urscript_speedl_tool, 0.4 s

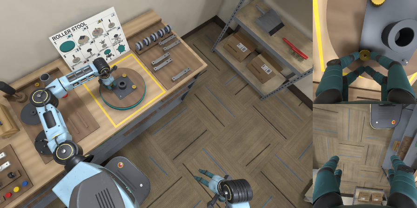R 309 812 -63, 0 100 0, -75 0 66, 112, tips 19 -66 131, 19 66 131, -19 66 131, -19 -66 131. L -212 1012 497, 0 100 0, 77 0 -63, 20, tips 19 18 130, 19 -18 131, -19 -7 127, -19 6 127. Base. Camera 1861, 8 93 35, 100 -9 0

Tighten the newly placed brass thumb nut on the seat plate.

speedl(in_tool([0.000, 0.000, 0.000, 0.00, 0.00, 0.00]), a=5) # right
rq_move(0) # right
set_thumb([0.000, 0.000, 0.000]) # right
set_index([0.000, 0.000, 0.000]) # right
set_middle([0.000, 0.000, 0.000]) # right
set_ring([0.000, 0.000, 0.000]) # right
speedl(in_tool([0.016, -0.036, 0.000, 0.00, 0.00, 2.24]), a=5) # left
rq_move(244) # left
set_thumb([0.000, -0.003, 0.001]) # left
set_index([0.000, 0.003, -0.002]) # left
set_middle([0.000, 0.000, 0.000]) # left
set_ring([0.000, 0.000, 0.000]) # left
set_base([0.000, 0.000, 0.000])
